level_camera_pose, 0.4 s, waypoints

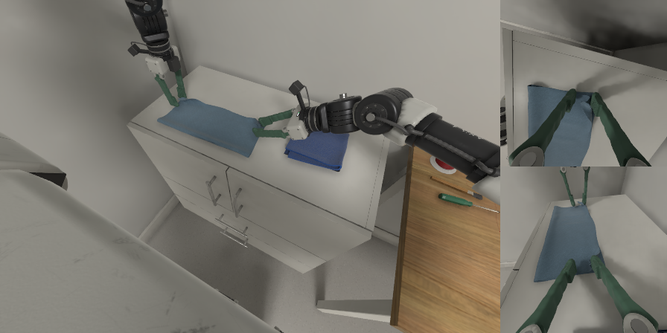R 35 447 455, -74 54 40, 43 -7 90, 31. L -259 452 603, 0 100 0, 40 0 92, 32. Camera 1276, 0 83 56, 100 0 0
R509612364426554540543493590031 L435613401500600500540500592032

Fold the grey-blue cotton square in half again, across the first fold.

R512609371426554539543494590032 L438610408500600500540500592032
